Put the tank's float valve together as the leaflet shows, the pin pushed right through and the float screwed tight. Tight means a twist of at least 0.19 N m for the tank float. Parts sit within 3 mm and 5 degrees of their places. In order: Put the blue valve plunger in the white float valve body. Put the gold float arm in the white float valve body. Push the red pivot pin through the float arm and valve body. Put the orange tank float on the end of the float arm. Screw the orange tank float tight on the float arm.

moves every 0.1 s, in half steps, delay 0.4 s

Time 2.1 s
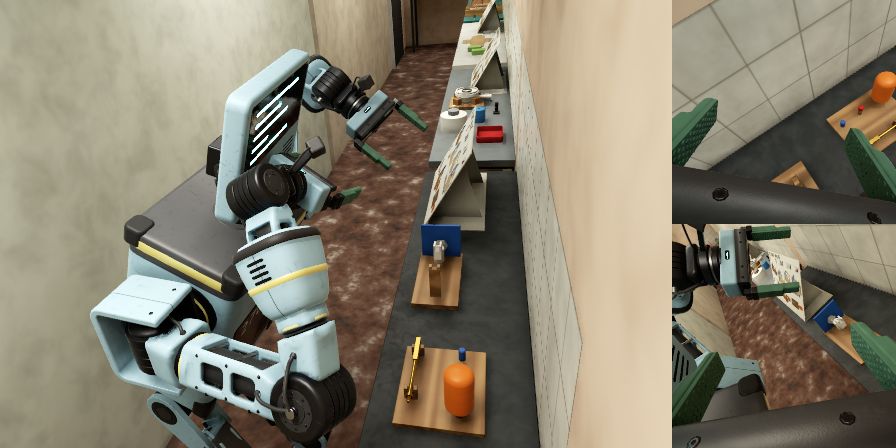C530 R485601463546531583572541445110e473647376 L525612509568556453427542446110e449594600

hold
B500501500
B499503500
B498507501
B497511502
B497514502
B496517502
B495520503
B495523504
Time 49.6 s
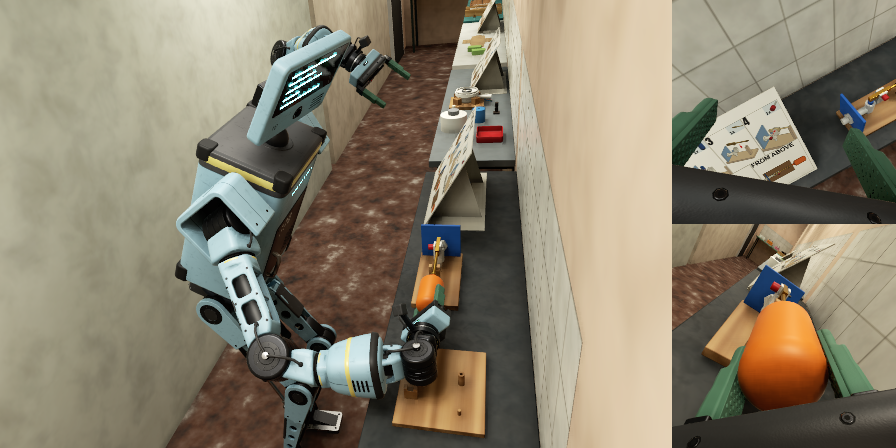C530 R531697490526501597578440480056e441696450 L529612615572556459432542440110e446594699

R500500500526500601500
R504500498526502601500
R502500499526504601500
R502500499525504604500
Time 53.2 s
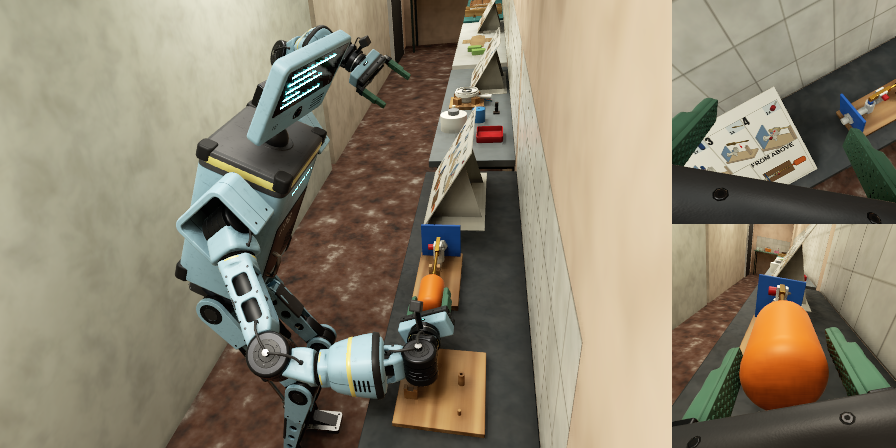C530 R531697489527501596579443479070e441698451 L530612615572556459432542440110e446594699

R500500500489500463500
R500500500
hold
R500500500500500500476
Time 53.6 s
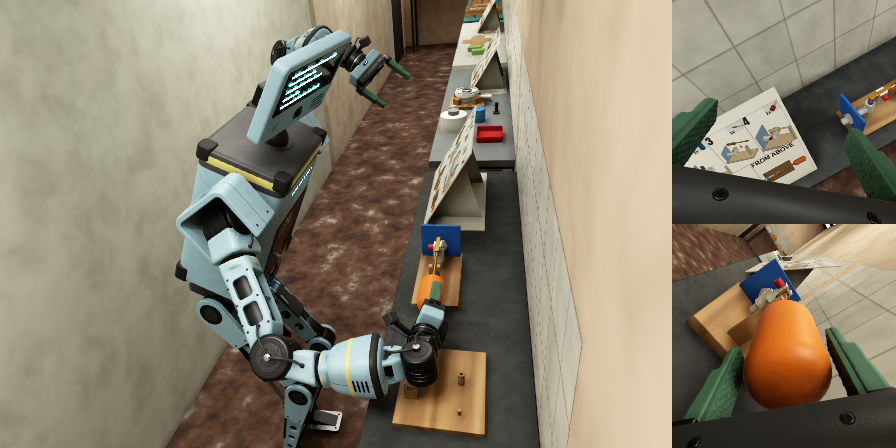C530 R531697489526500596516401496070e442701455 L530612615572556459432542440110e446594699

hold
R500500500
hold
R500502500506500524500
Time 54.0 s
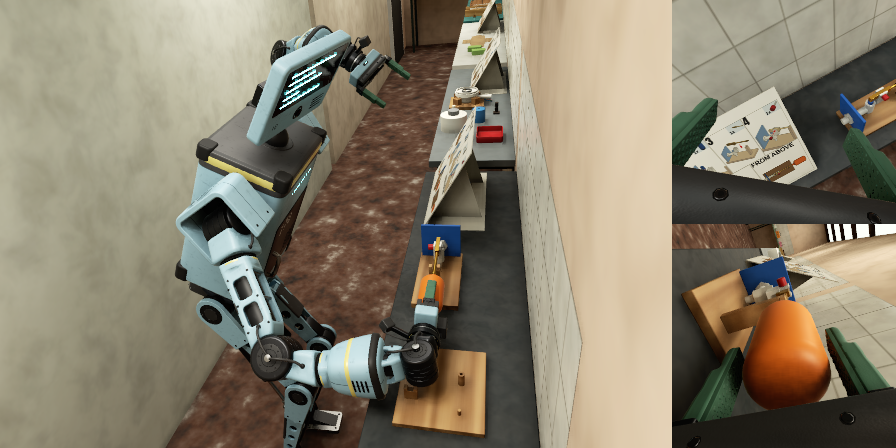C530 R531697489526501596508400499070e442701455 L530612615572556459432542440110e446594699

R500500500517500566500
R500500500525500595500
R500500500527500603500
R500500500527502603500
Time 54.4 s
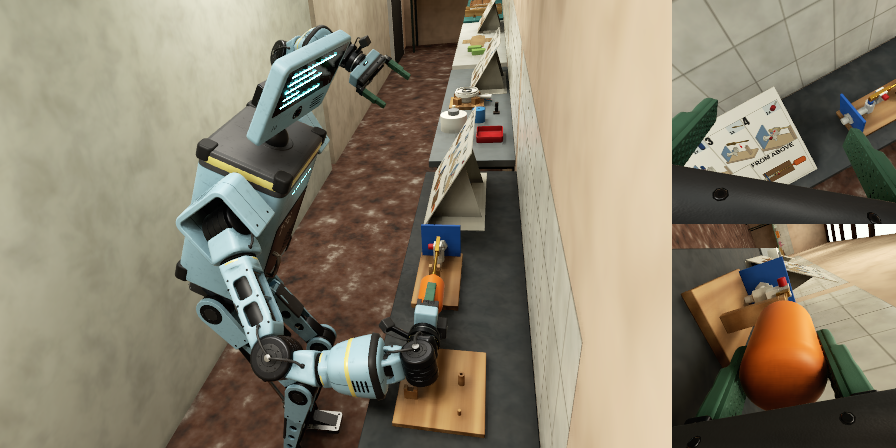C530 R531697489526501596510400498056e442701454 L529612615572556459432542440110e446594699

R500500500527502603500
R500498500527502603500
R500498500527504603500e494474480
R502498499526504601500
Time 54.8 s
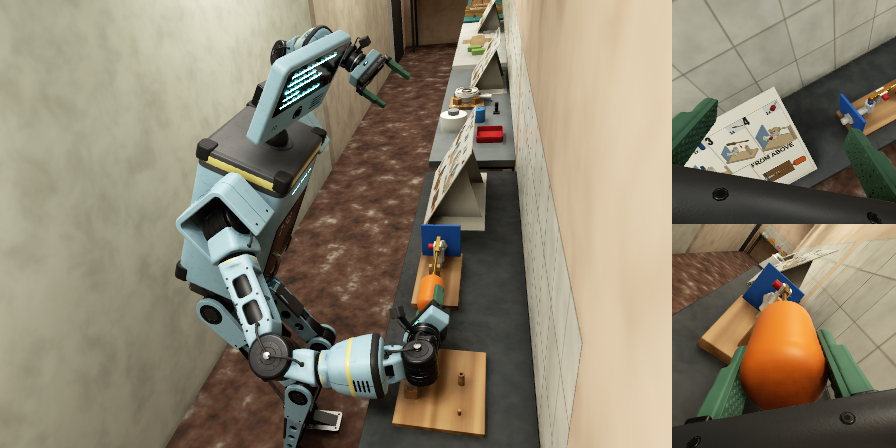C530 R531697489525502597571432482056e441697451 L529612615572556459432542440110e446594699

R502500499527504603500
R502500499527506603500
R502500499525506604500
R502500499525504604500
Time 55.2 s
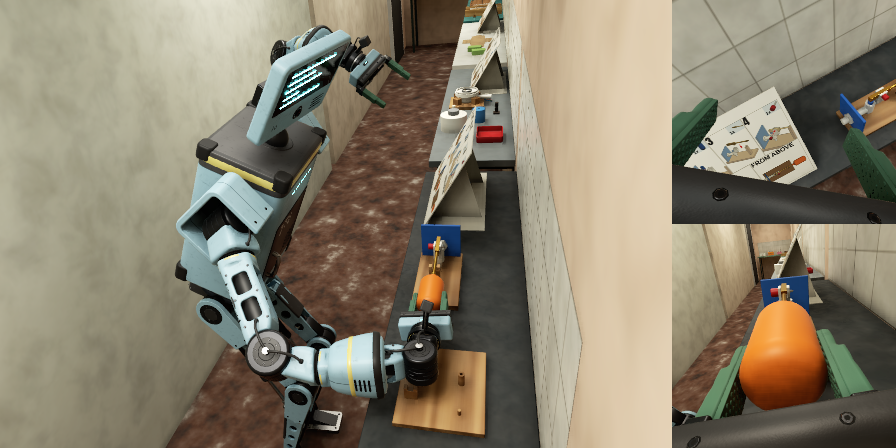C530 R530697490525502597597507475056e441691447 L529611615572556459432542440110e446594699

R504500498525504602500
R502500499525504604500e496472484
R501500497525504604500
R501500497523504603500
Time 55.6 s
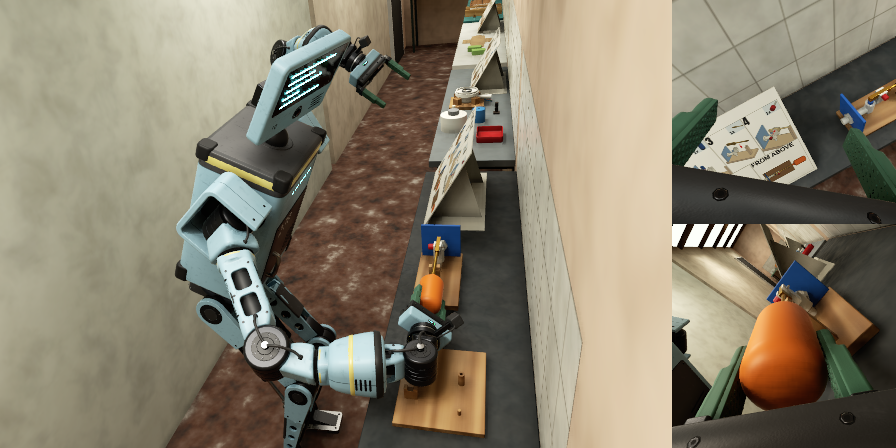C530 R530697490524501597562577484056e441687445 L529612615572556459432542440110e446594699

R501500497524504605500
R501502497518504581500
R502502499507502539500
hold
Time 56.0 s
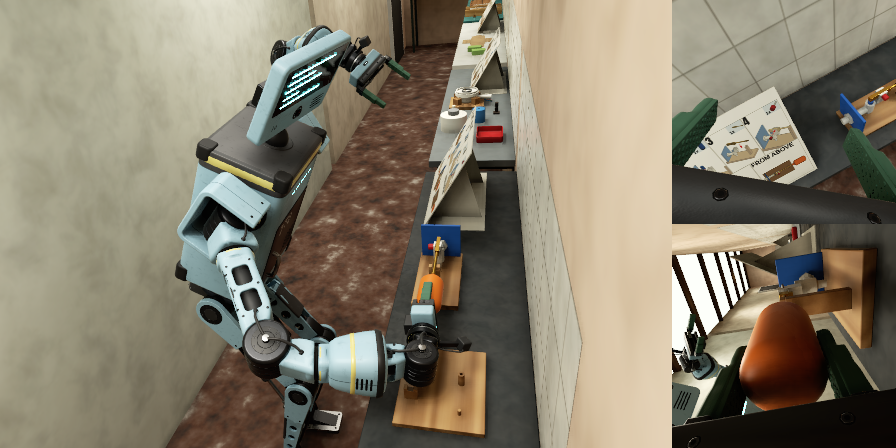C530 R530697490525500597488599503056e442682442 L529612615572556459432542440110e446594699

hold
R501502497497502499514
hold
hold
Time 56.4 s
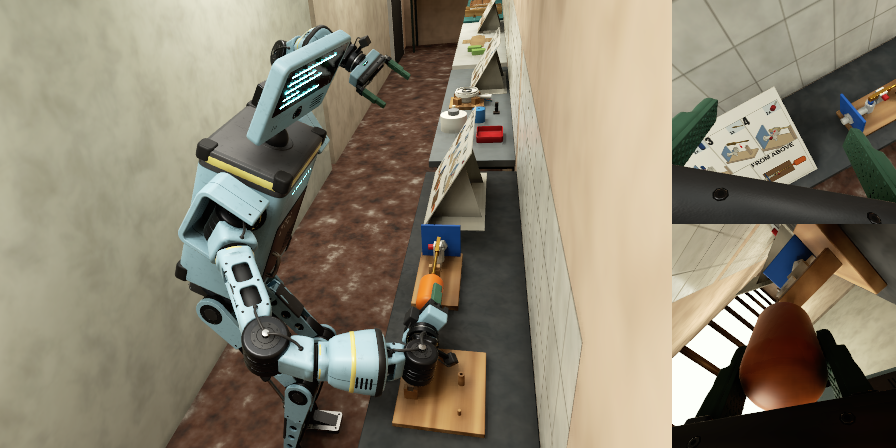C530 R530696490525500597445582515056e442680442 L529612615572556459432542440110e446594699

R498500501498500501500
R499500503497500495500
R501500502488500456500
R500500500479498416500
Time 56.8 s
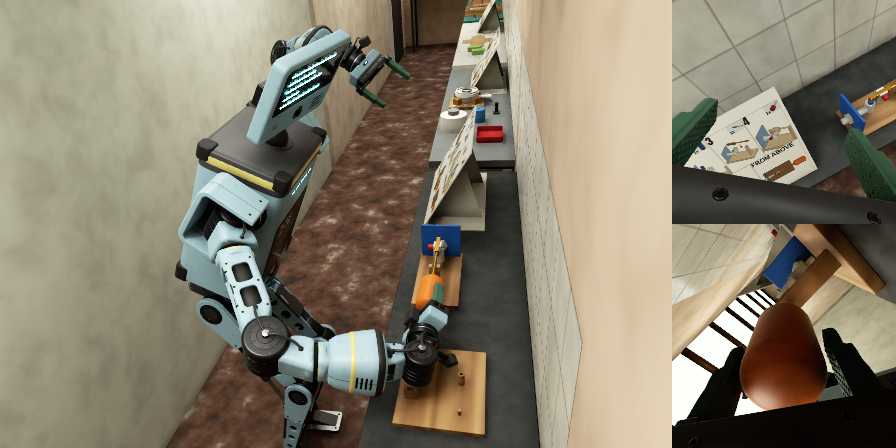C530 R530697489526500597445582515070e441680441 L530612615572556459432542440110e446594699

R500500500475498400500
R500500500473500397500e497516506
R500502500473500397500
R500500500475500396500
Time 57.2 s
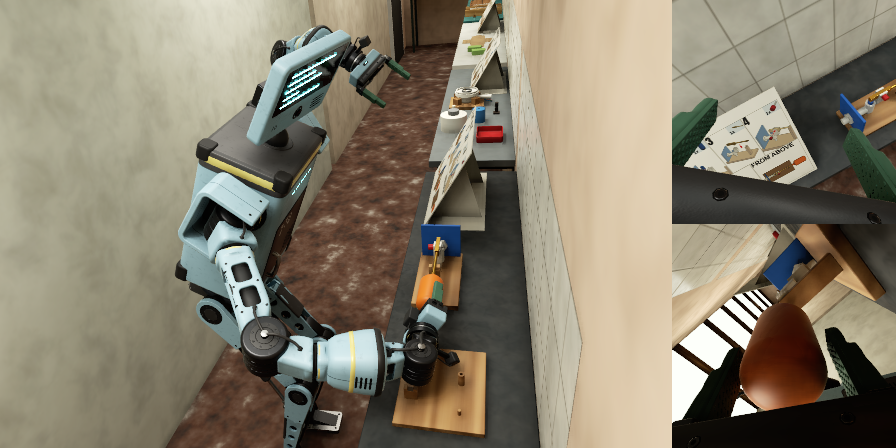C530 R530697490526501597465593508070e441682442 L529612615572556459432542440110e446594699

R501500502475498396500
R500500500473498397500
R500500500474500399500
R500500500473500397500e498520510
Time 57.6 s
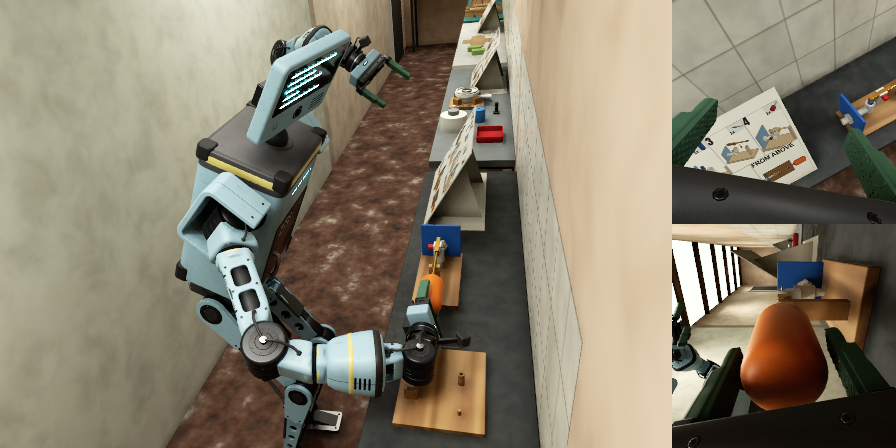C530 R530697489526501597541590488070e440687444 L529612615572556459432542440110e446594699

R500500500473498397500
R500500500473498397500
R501502502475500398500
R501500502475500398500
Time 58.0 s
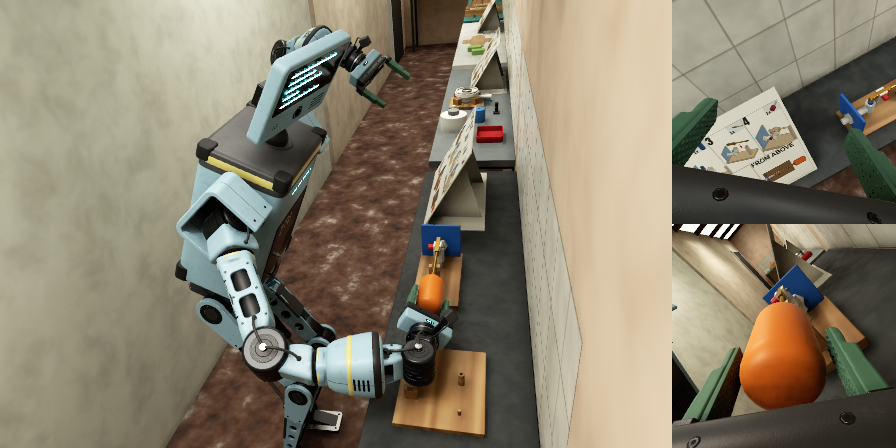C530 R530697489526501596592531475070e440692447 L530612615572556459432542440110e446594699

R500500500473500397500e503518514
R500500500473498397500
R500500500474498399500
R500500500475500405500
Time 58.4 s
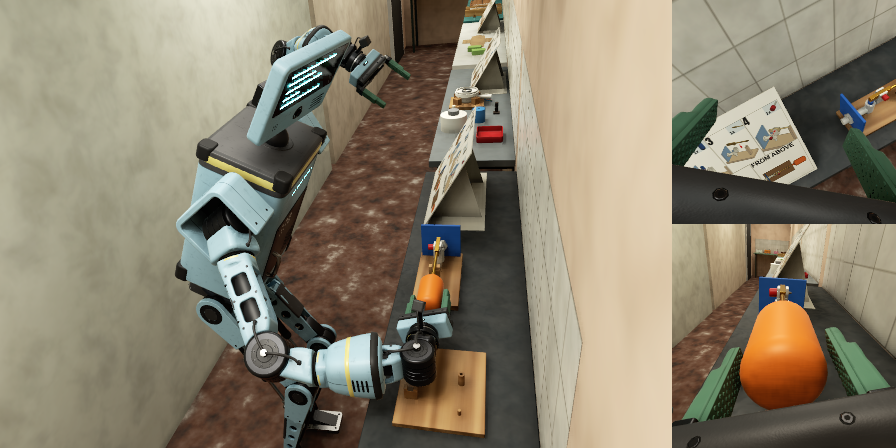C530 R530697490526501596585452477070e440697451 L530612615572556459432542440110e446594699

R500500500484500440500
R500502500494500480500
R500500500
R500500500500500500476
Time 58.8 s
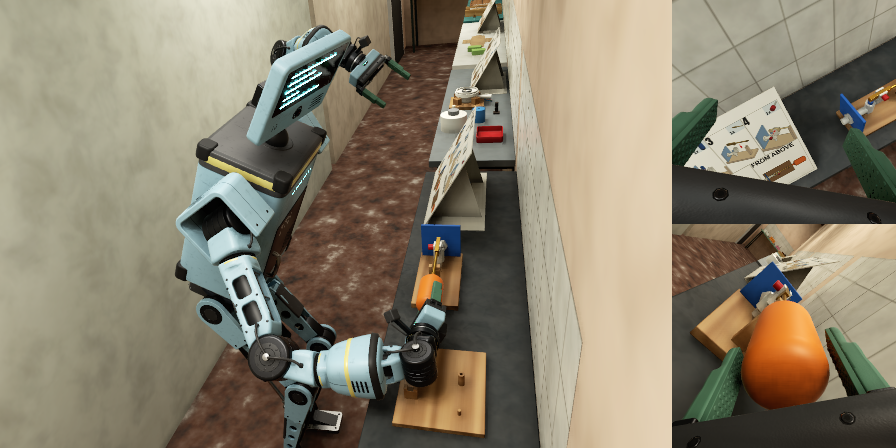C530 R530697489526501597525403494070e441701455 L530612615572556459432542440110e446594699

hold
hold
hold
R501500502502500508500
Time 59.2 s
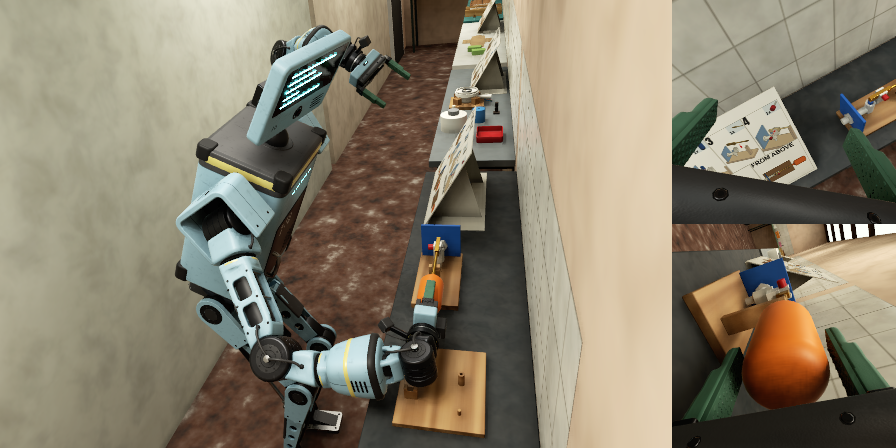C530 R530697489526501596508400499070e441702455 L530612615572556459432542440110e446594699

R501500502512500544500
R500500500521500584500
R500500500525500600500
R500500500526502601500e492474477
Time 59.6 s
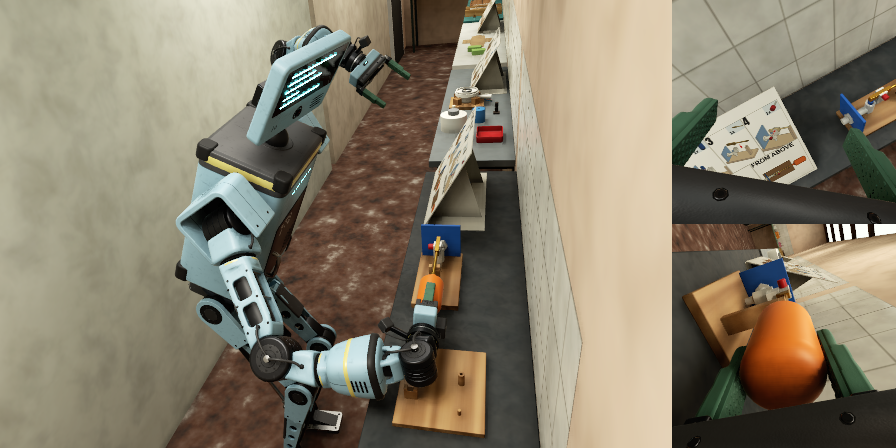C530 R530697489526501596509400498056e442702455 L529612615572556459432542440110e446594699

R500498500527502603500
R500498500528502605500
R502498499528502605500
R502500499527504603500
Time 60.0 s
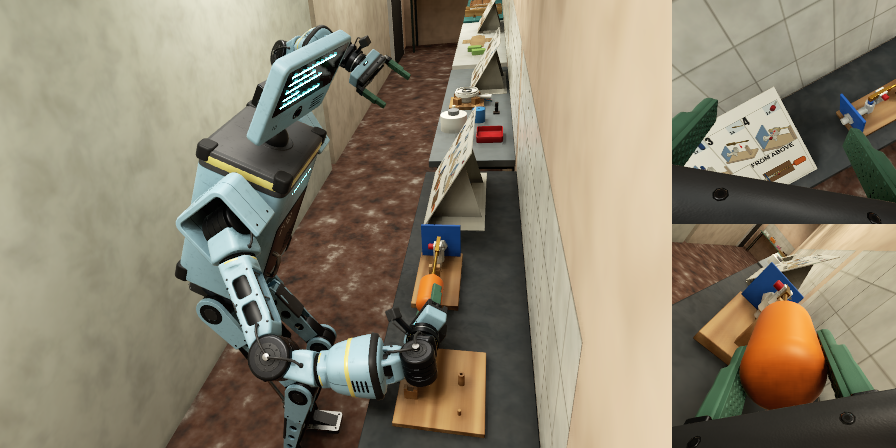C530 R530697489525501597564425484056e441697451 L529612615572556459432542440110e446594699

R502500499525504602500
R502500499525504604500
R502500499525504604500e498472483
R502500499525504604500
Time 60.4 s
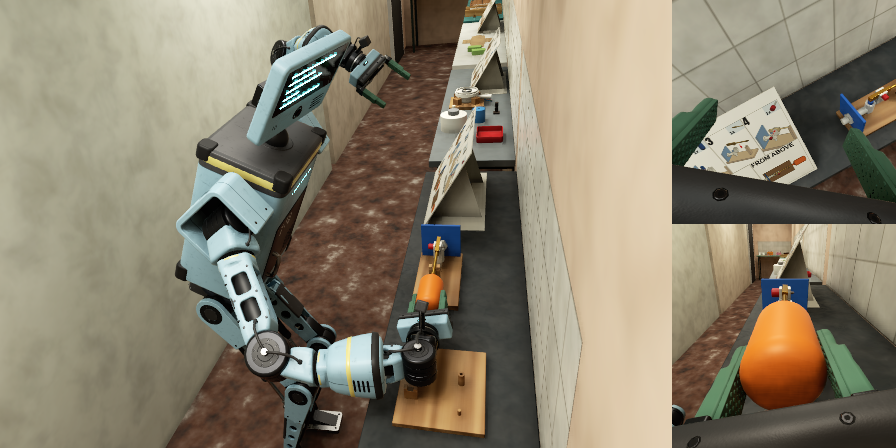C530 R530697490525501597596487476056e441694448 L529612615572556459432542440110e446594699

R502500499525504602500
R502502499525504604500
R502502499524502605500
R502502499523502603500
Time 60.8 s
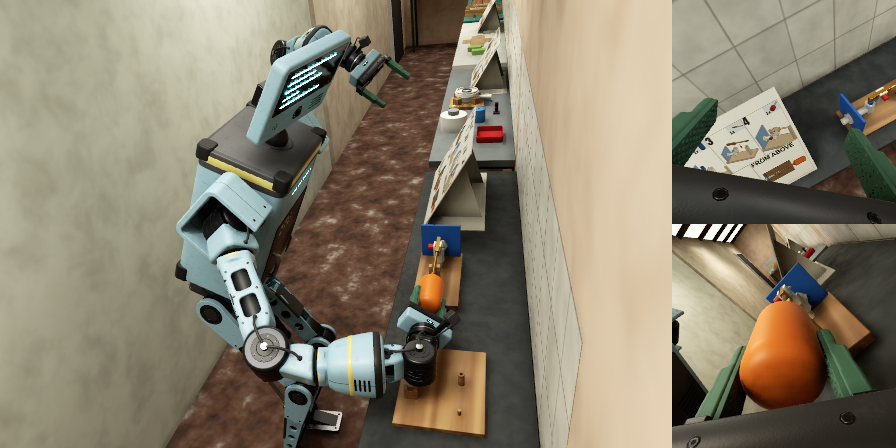C530 R530697490525500597569571482056e441687445 L529611615572556459432542440110e446594699

R502502499524502605500
R502502499522502597500
R502502499511502560500
R500502500502500521500
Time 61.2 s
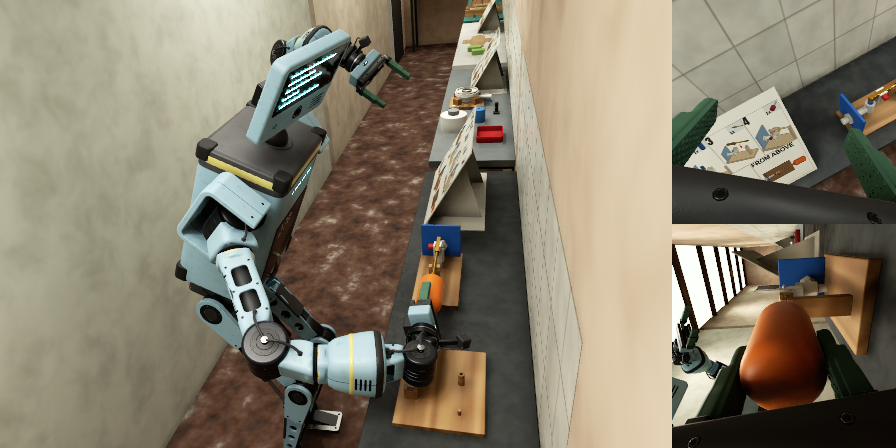C530 R530696490525500597497600501056e441683443 L529612615572556459432542440110e446594699

R499502498
hold
R499500498497500499515
R500502500498500501514
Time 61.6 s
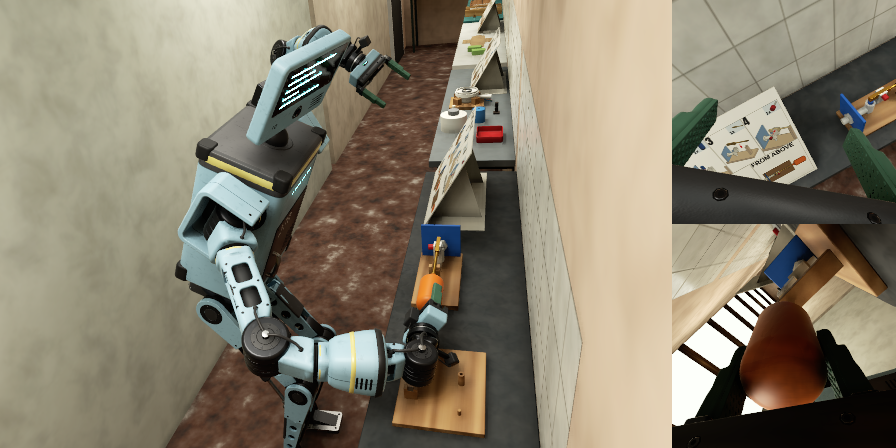C530 R530696490526500597445582515056e441681442 L529612615572556459432542440110e446594699

R500500500498500501500
hold
R500500500496500493500
R500500500488500456500e499502498
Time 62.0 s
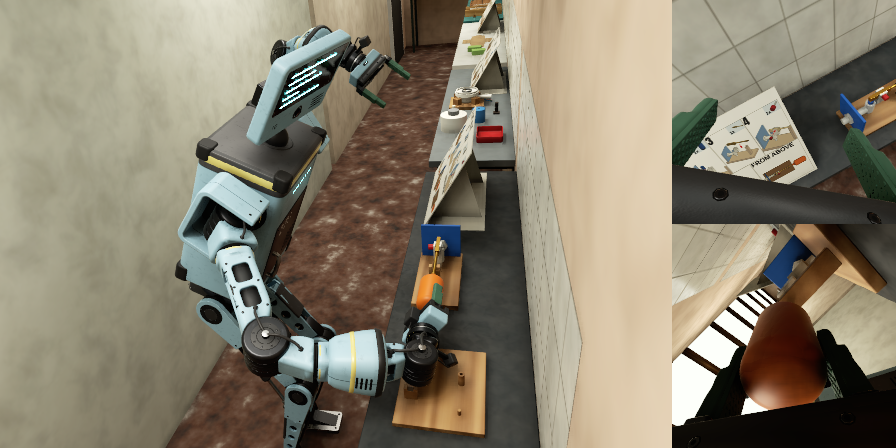C530 R530697489526500597445582515070e441681442 L530612615572556459432542440110e446594699

R500500500479500416500
R500500500475500400500
R501500502473498397500
R501500502473498397500
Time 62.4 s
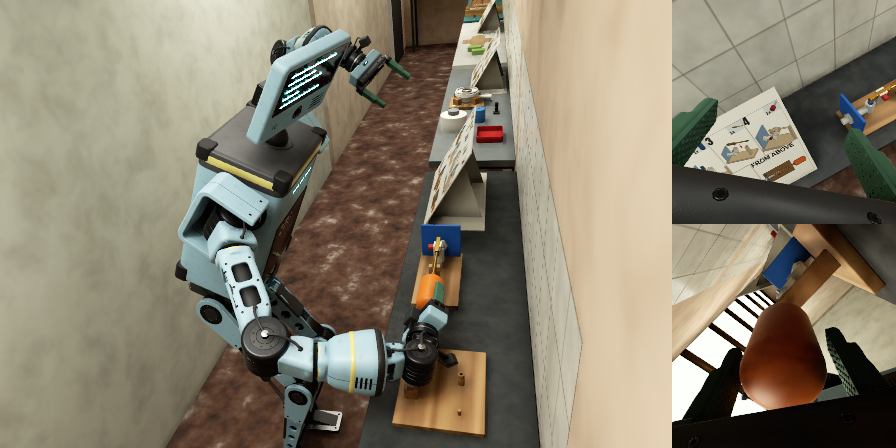C530 R530697489526501597450586513070e441681442 L530612615572556459432542440110e446594699

R500500500475500396500
R500500500475500396500e498518510
R501500502474498399500
R500500500474498399500
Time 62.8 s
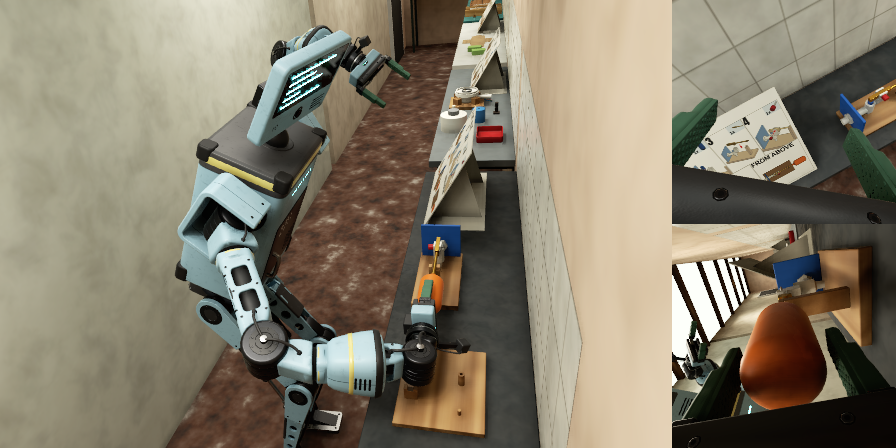C530 R530697490526501597523597493070e441686443 L529611615572556459432542440110e446595699

R500502500473500397500
R500500500473500397500
R500500500473500397500
R501500502475498396500
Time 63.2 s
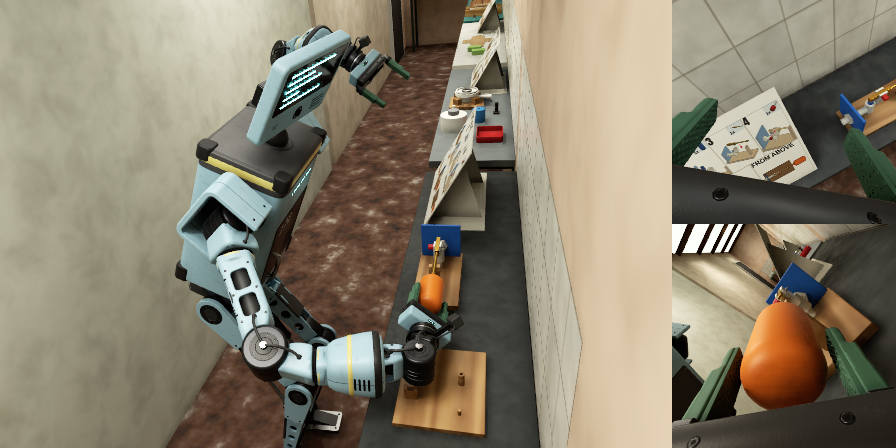C530 R530697490526501597584550477070e440690446 L529612615572556459432542440110e446594699

R501500502473498397500e503520514
R500500500473500397500
R500500500473500397500
R500500500473498397500
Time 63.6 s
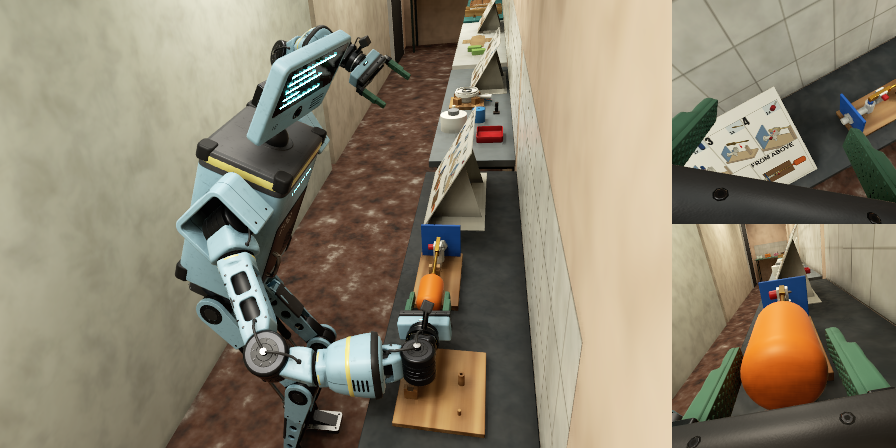C530 R530697489526501596592471475070e440696450 L529612615572556459432542440110e446594699

R501500502476498402500
R500500500484500440500
hold
R500500500499500498500
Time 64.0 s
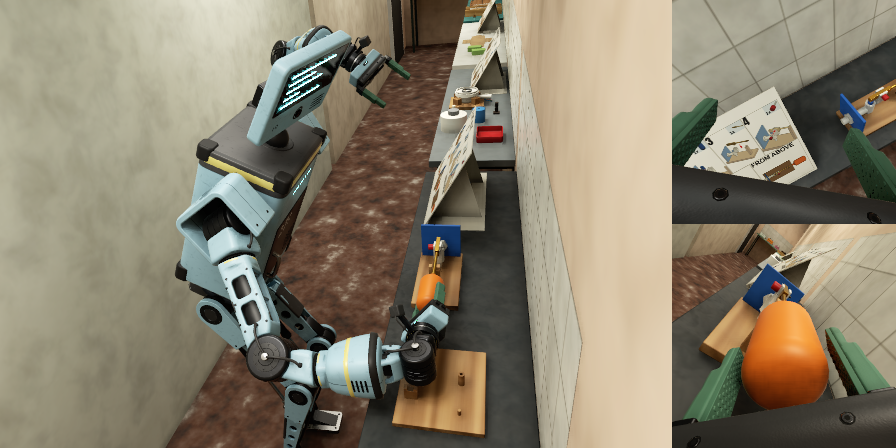C530 R530697490526501596543410489070e441701454 L529612615572556459432542440110e446595699

R500500500500500500476
hold
R500500500
hold
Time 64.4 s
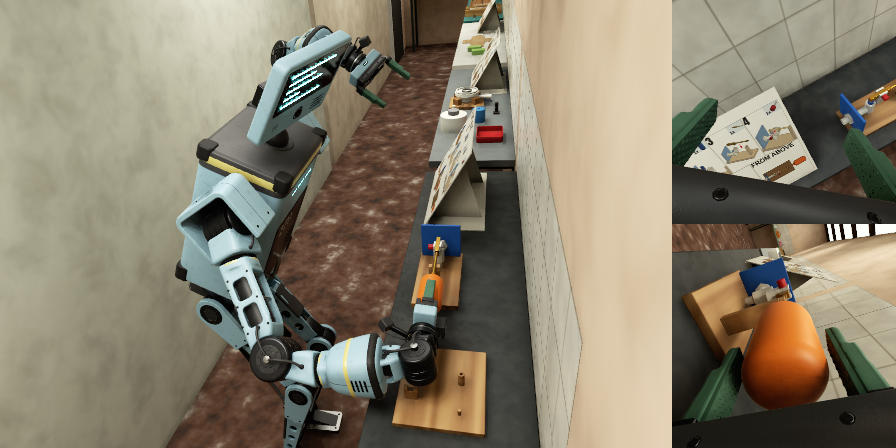C530 R530697490527501596508400499070e441702455 L529612615572556459432542440110e446595699

R500500500502500508500
R500500500512500544500
R500500500523500583500e497478481
R500500500527500599500
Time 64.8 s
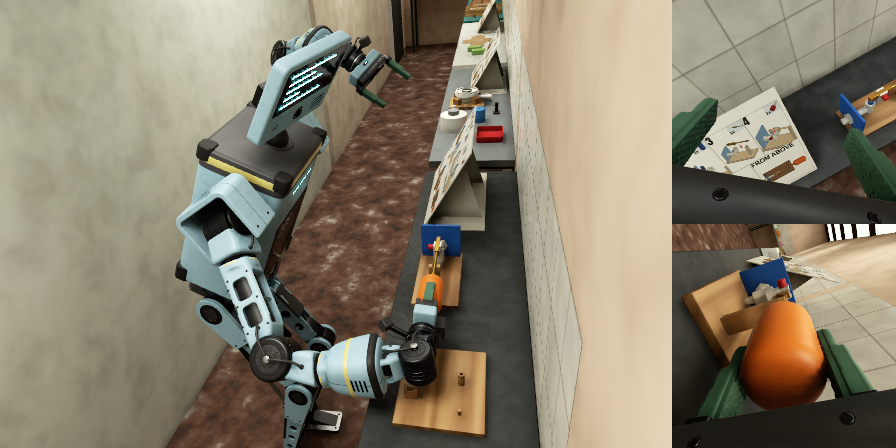C530 R530697490527501596508400499056e441702455 L529612615572556459432542440110e446595699

R500500500526500601500
R500500500527502603500
R500500500528502605500
R500500500527502603500
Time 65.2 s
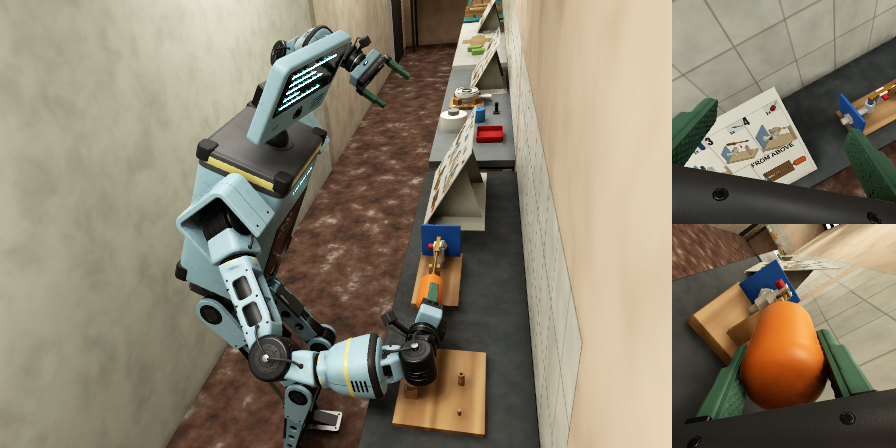C530 R530697490526501597548413488056e441699452 L529611615572556459432542440110e446594699

R500500500526502601500
R502500499525504604500e497472481
R502500499525504604500
R502500499525504604500
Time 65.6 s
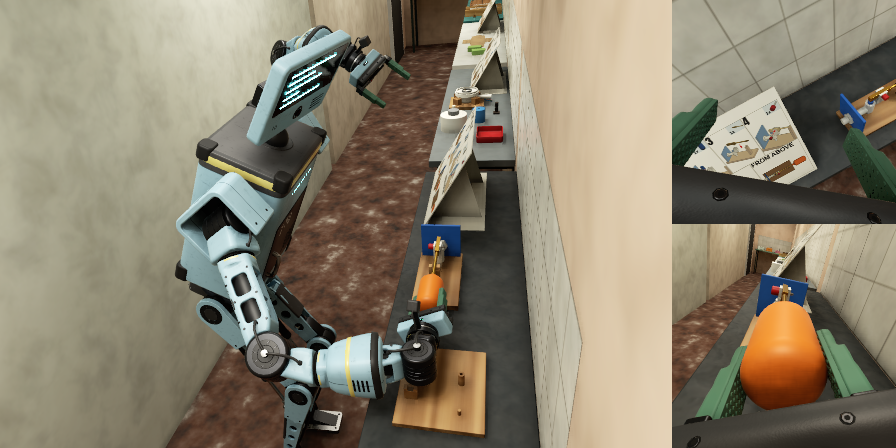C530 R530697490525501597594477476056e441694449 L529612615572556459432542440110e446594699

R502500499525504604500
R502500499525504604500
R502500499525504602500
R502502499525504604500
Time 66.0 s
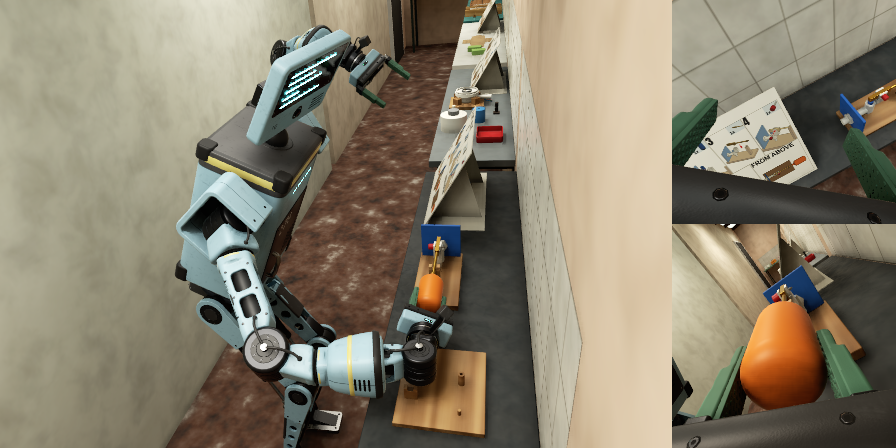C530 R530697490525501597581555479056e441689445 L529612615572556459432542440110e446594699

R502502499524502605500e500472487
R502500499524502605500
R500500500522502597500
R500502500512502561500
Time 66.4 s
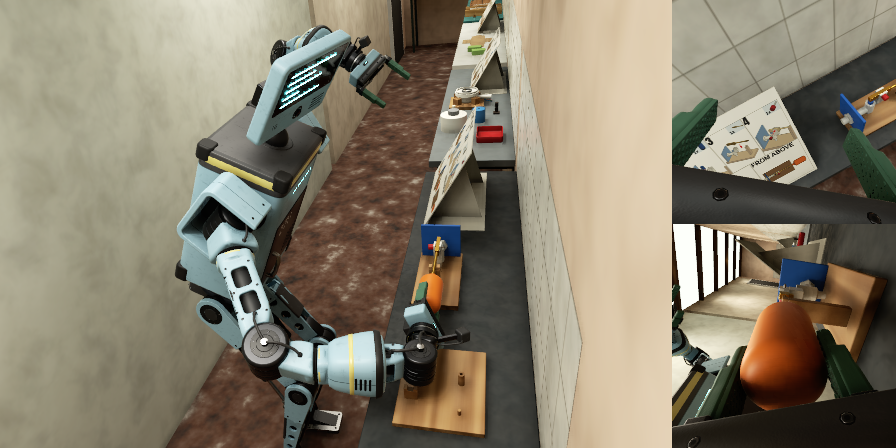C530 R530696490525500597527596493056e441686444 L529612615572556459432542440110e446594699

hold
hold
hold
R500502500498500501515
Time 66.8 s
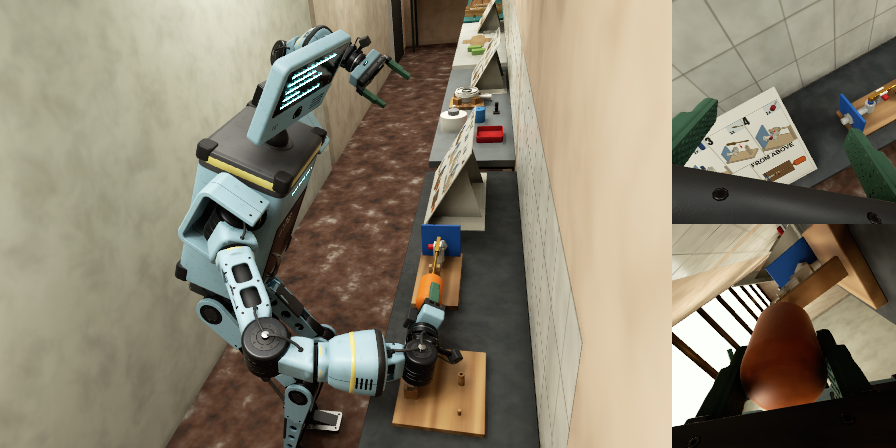C530 R530696490526500597448584514056e441680441 L529612615572556459432542440110e446594699

R500502500498500501514
hold
hold
R500498500492500477500
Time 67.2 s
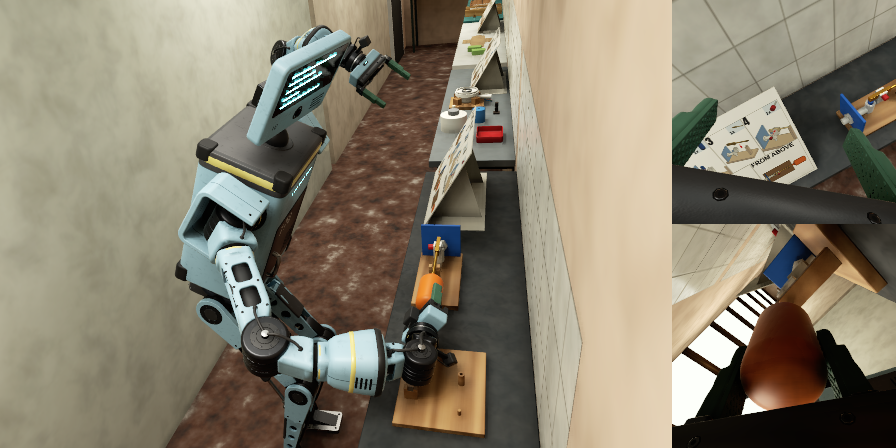C530 R530697490526499597445582515058e441681441 L529612615572556459432542440110e446594699

R500498500482500435500
R500500500475500405500
R500502500474498399500e499516507
R500502500473498397500
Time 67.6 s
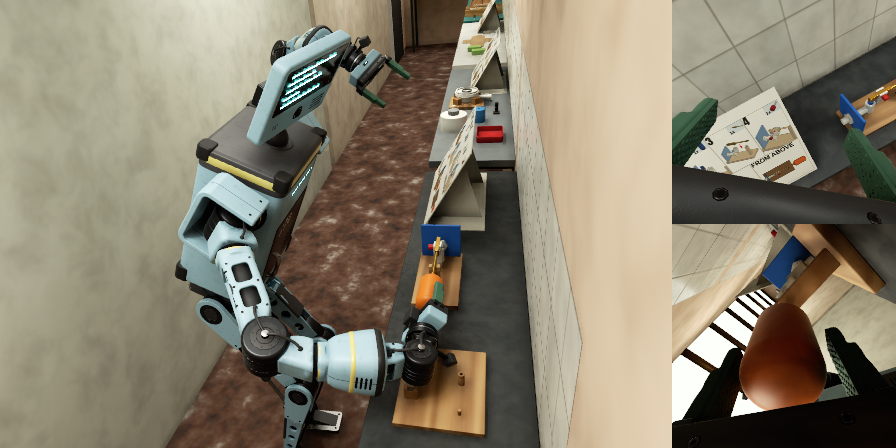C530 R530697490526501597450586513070e441681441 L529612615572556459432542440110e446594699

R500500500474500399500
R500500500475500396500
R500500500475498396500
R501500502474498399500
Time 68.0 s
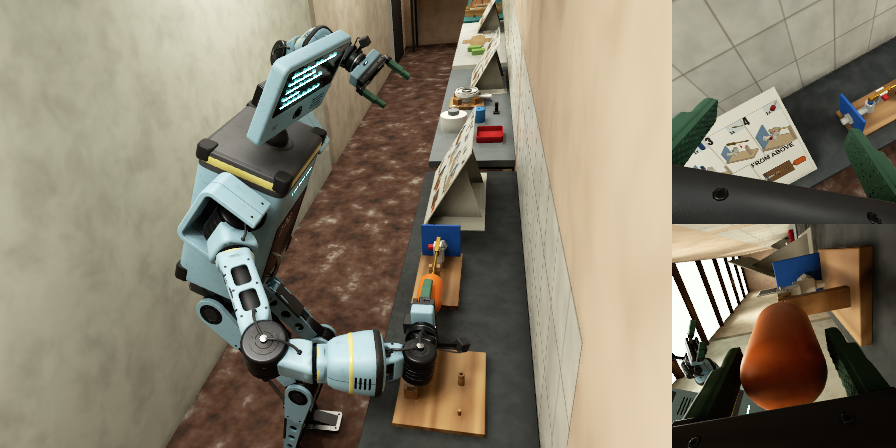C530 R530697490526501597522597493070e441684443 L530612615572556459432542440110e446594699

R501500502473500397500
R498500501473500397500e498518510
R500500500474500399500
R500500500475498396500
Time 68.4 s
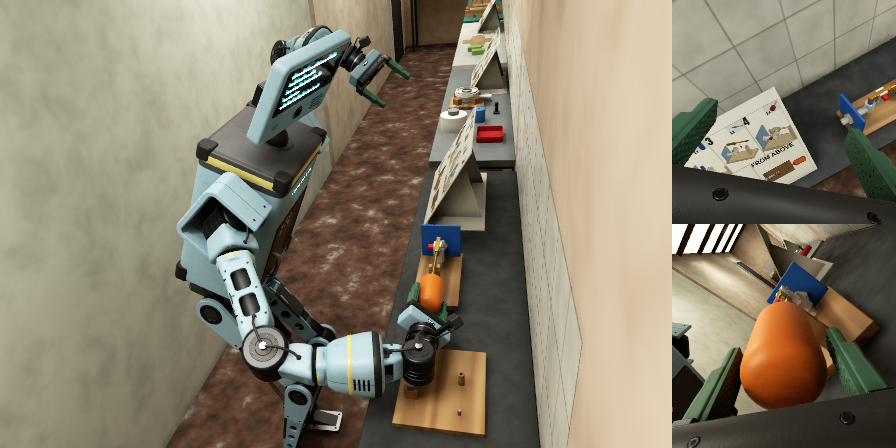C530 R530697490526501597579558479070e440689445 L529612615572556459432542440110e446594699

R500502500474498399500
R501500502473500397500
R501500502473500397500
R498500501473498397500e503518514
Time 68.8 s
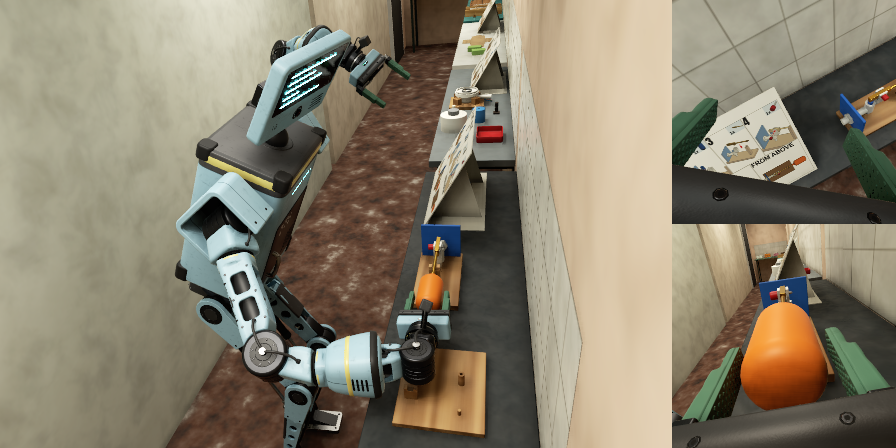C530 R530697490526501597592471475070e440695449 L529612615572556459432542440110e446594699

R500500500473498397500
R500500500480500420500
R500500500491500462500
hold
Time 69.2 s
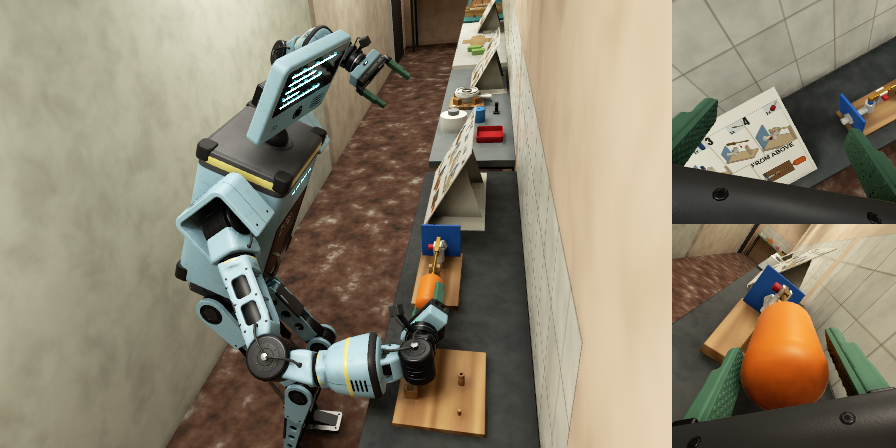C530 R530697490526501597543410489070e441700453 L529612615572556459432542440110e446594699

hold
R500500500501500502476
hold
hold
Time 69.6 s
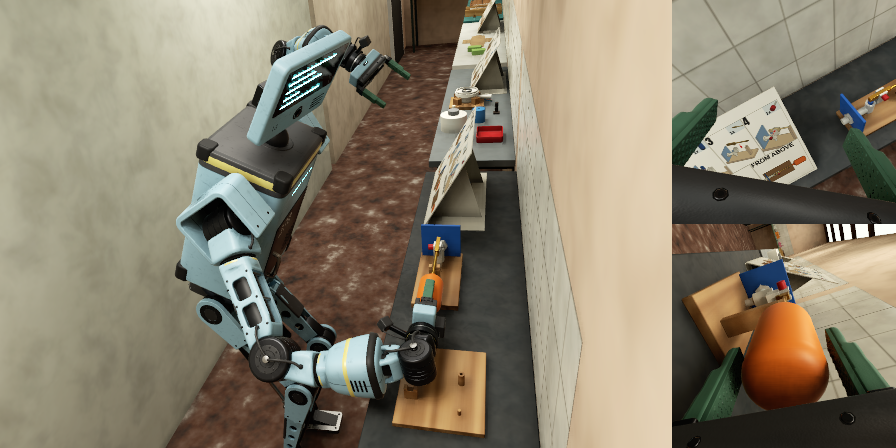C530 R530697490526501596508400499070e441702455 L530612615572556459432542440110e446594699

hold
R500500500506500524500
R500500500517500566500
R500500500524500593500
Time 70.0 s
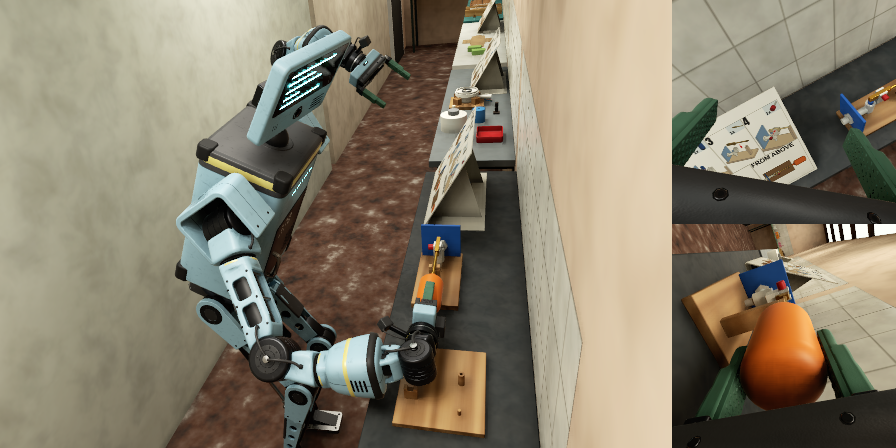C530 R530697490526501596508400499056e441702455 L530612615572556459432542440110e446594699

R500500500527500603500
R500500500526502601500
R500500500526502601500e495472478
R500500500527502603500
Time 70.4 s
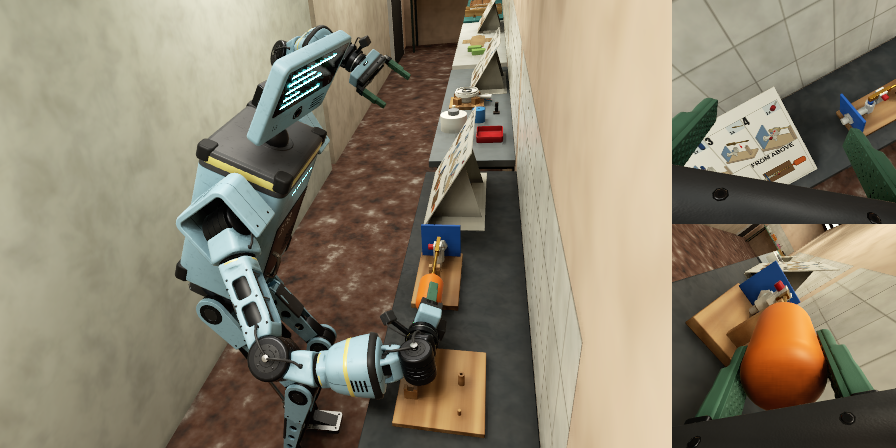C530 R530697490526501597549413488056e441700453 L529612615572556459432542440110e446594699

R502500499525502604500
R502500499526502606500
R502500499525502604500
R502500499525502604500
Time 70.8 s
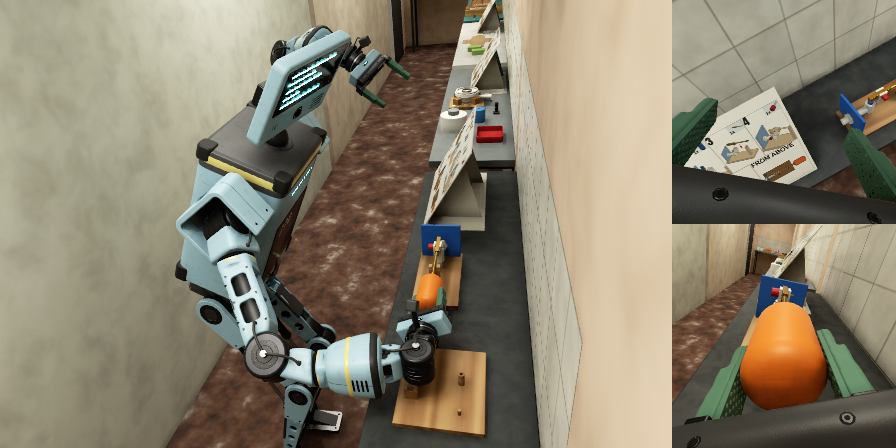C530 R530697490526501597594476475056e440694448 L529611615572556459432542440110e446594699

R500500500525502604500
R500500500525502604500
R502500499525502604500
R502500499525502602500e501470486
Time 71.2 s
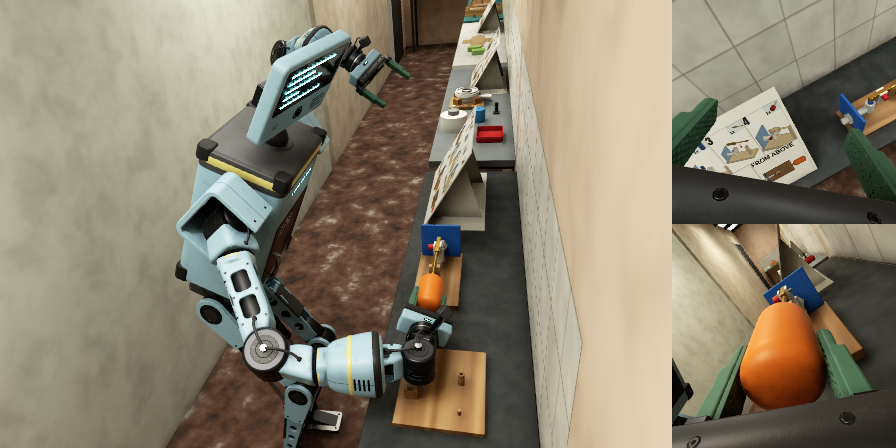C530 R530696490525500597581555479056e440690446 L529612615572556459432542440110e446594699

R502500499524502605500
R502500499524502605500
R500502500525502602500
R500502500519502578500
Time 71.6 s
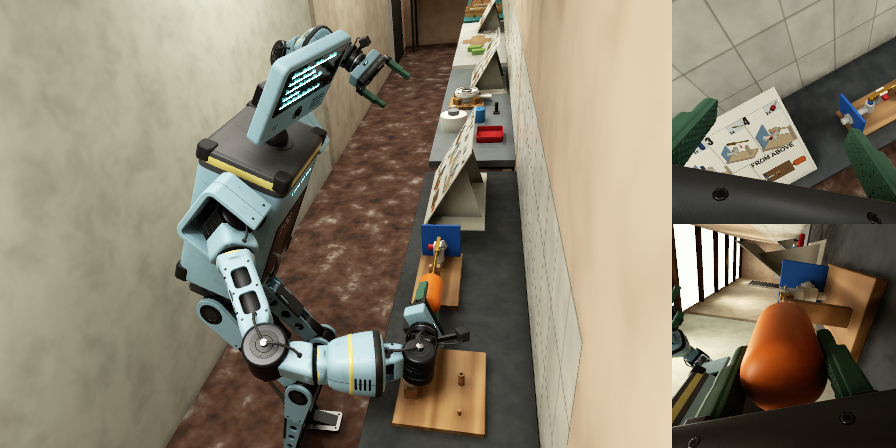C530 R530696490525500597517598496056e441685443 L529612615572556459432542440110e446594699

R500500500507500539500
hold
hold
R499502498
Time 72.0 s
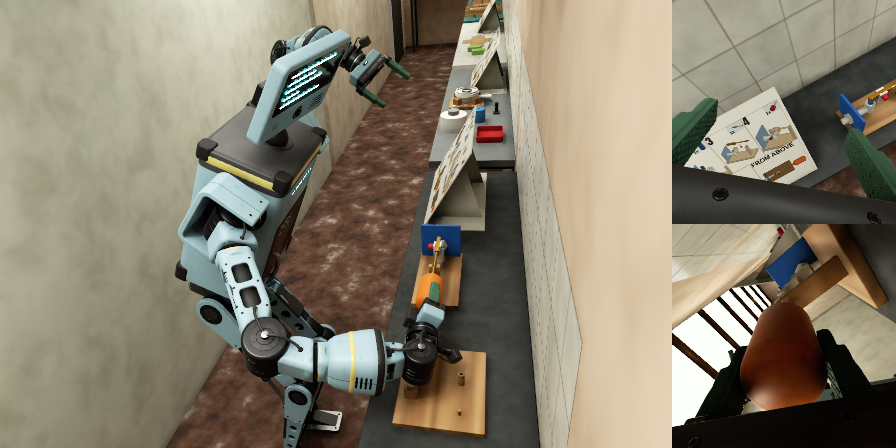C530 R530696490526500597453587513056e441681442 L529612615572556459432542440110e446594699

R499502498497500499514
hold
hold
hold
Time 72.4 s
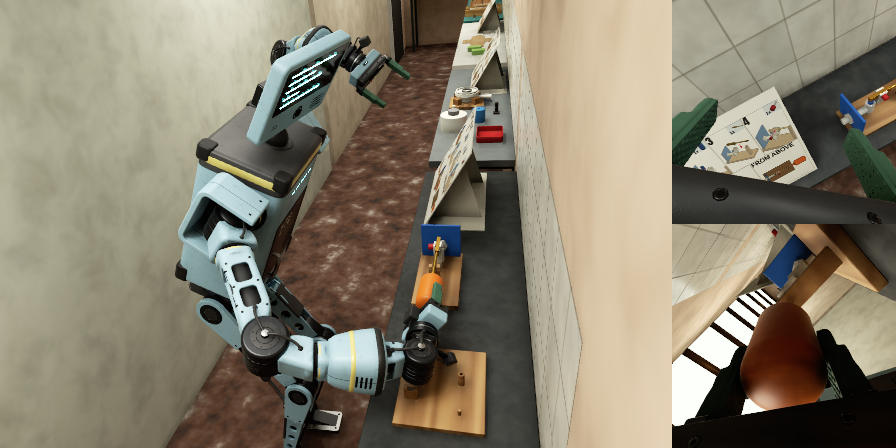C530 R530696490526500597444582515056e441680441 L530612615572556459432542440110e446594699

R501500502492500477500
R501500502483500434500
R500500500476498407500
R500500500474498399500e498516505
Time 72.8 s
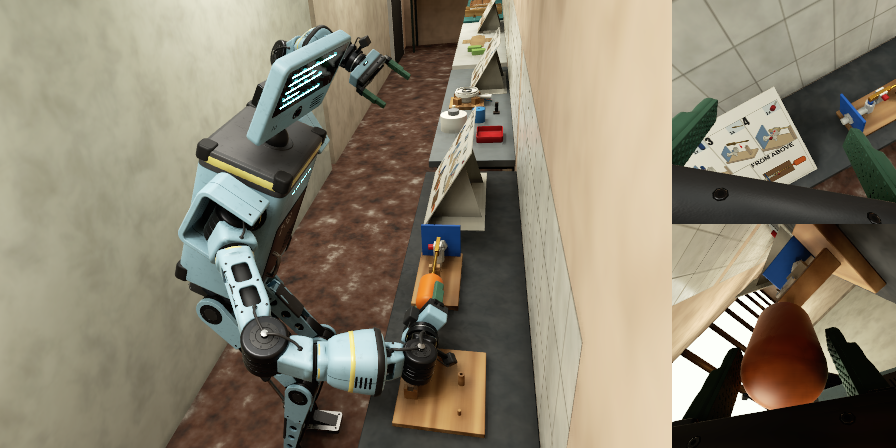C530 R530696490526501597445582514070e441680441 L529612615572556459432542440110e446594699

R500500500473500397500
R501500502473500397500
R500500500475498396500
R500502500474498399500
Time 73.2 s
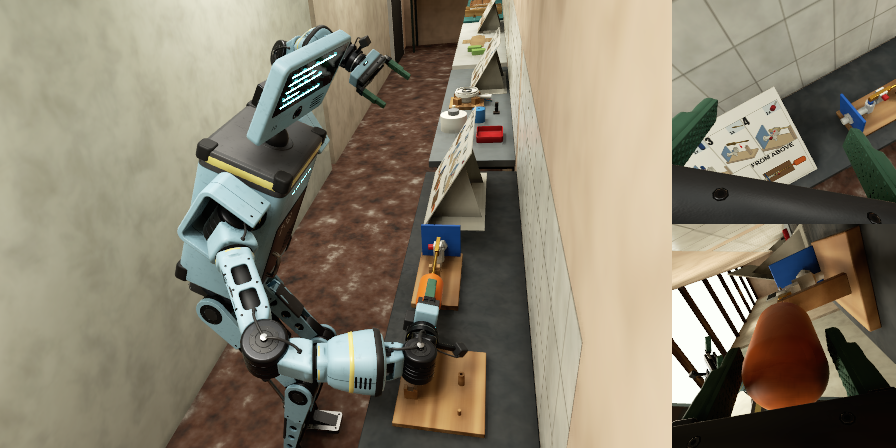C530 R530696490526501597503600498070e441683442 L530612615572556459432542440110e446594699

R500500500473500397500
R500500500475500396500
R501500502475498396500e502518512
R501500502473498397500
